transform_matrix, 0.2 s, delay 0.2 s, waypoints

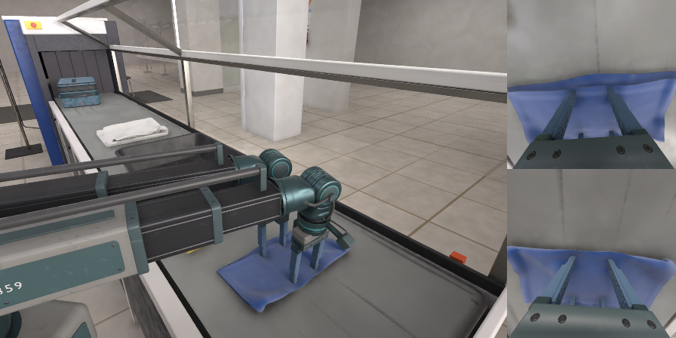R 390 -656 17, 6 6 -100, -71 71 0, 60. L 468 -576 17, 0 0 -100, 71 -71 0, 60. Camera -139 -611 529, 90 13 -42, 13 -99 -1
right matrix: -0.704 -0.707 0.064 0.390 -0.704 0.707 0.060 -0.656 -0.087 -0.003 -0.996 0.017; gripper: 0.060
left matrix: 0.707 0.707 0.001 0.468 0.707 -0.707 -0.004 -0.576 -0.002 0.004 -1.000 0.017; gripper: 0.060

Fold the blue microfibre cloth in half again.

right matrix: -0.704 -0.707 0.063 0.389 -0.704 0.707 0.061 -0.656 -0.088 -0.002 -0.996 0.017
left matrix: 0.707 0.707 0.001 0.468 0.707 -0.707 -0.004 -0.575 -0.002 0.003 -1.000 0.016
